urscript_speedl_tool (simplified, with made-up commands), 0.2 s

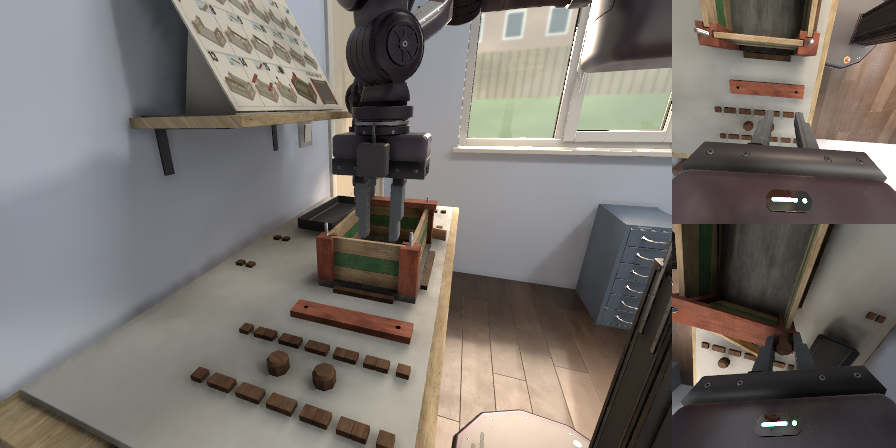R 63 187 735, 0 100 0, -100 0 -2, 26. L 53 148 385, 0 100 1, 93 0 -38, 30. Camera 323, -1 34 94, 100 3 0

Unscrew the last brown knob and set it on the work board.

right: speedl(in_tool([0.000, 0.000, 0.000, 0.00, 0.00, 0.00]), a=5)
right: rq_move(167)
left: speedl(in_tool([0.000, 0.000, 0.000, 0.00, 0.00, 0.00]), a=5)
left: rq_move(186)
